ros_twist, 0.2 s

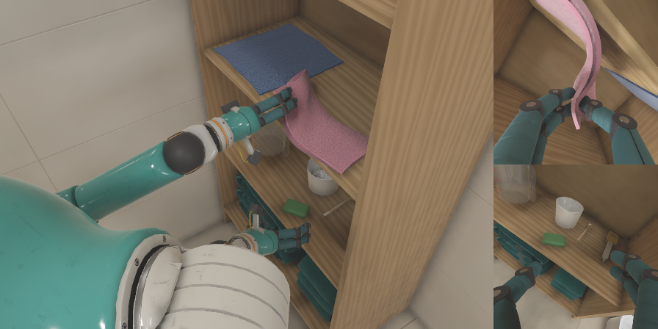R 508 -217 119, 76 -39 -52, -23 -91 35, 93, tips 0 -56 146, 12 55 147, -12 55 147. L 598 -199 425, 79 -62 -1, 50 64 -58, 1, tips 0 11 147, 12 -8 148, -12 -5 148. Camera -57 -315 933, 66 21 -72, 24 -97 -6

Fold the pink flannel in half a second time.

right_twist: {linear: {x: 0.000, y: 0.000, z: 0.000}, angular: {x: 0.00, y: 0.00, z: 0.00}}
right_gripper: {position: 0.094}
right_thumb: {thumb_x: 0.000, thumb_y: 0.000, thumb_z: 0.000}
right_index: {index_x: 0.000, index_y: 0.000, index_z: 0.000}
right_middle: {middle_x: 0.000, middle_y: 0.000, middle_z: 0.000}
left_twist: {linear: {x: -0.044, y: -0.075, z: 0.039}, angular: {x: 0.88, y: -0.74, z: -0.03}}
left_gripper: {position: 0.000}
left_thumb: {thumb_x: 0.000, thumb_y: 0.000, thumb_z: 0.000}
left_index: {index_x: 0.000, index_y: 0.000, index_z: 0.000}
left_middle: {middle_x: 0.000, middle_y: 0.000, middle_z: 0.000}
